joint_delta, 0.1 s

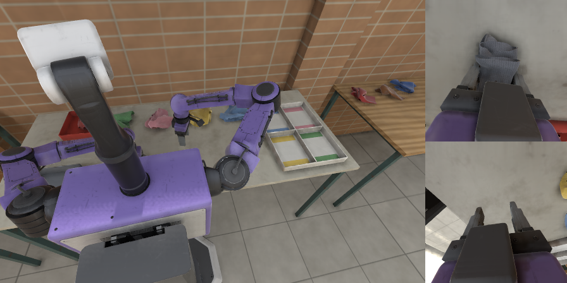R joints 117 44 59 118 -53 -85 23, 428 -147 953, -1 0 -100, 93 -37 -1, 60. L joints 75 40 82 111 -80 -93 -85, 421 110 815, 0 1 -100, 10 99 0, 65. Torso joints 755. Base. Camera -209 -112 1667, 63 -18 -76, -23 -97 3

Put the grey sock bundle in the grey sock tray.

R500500500499500500500500 L499499499499498501500495 B500500500
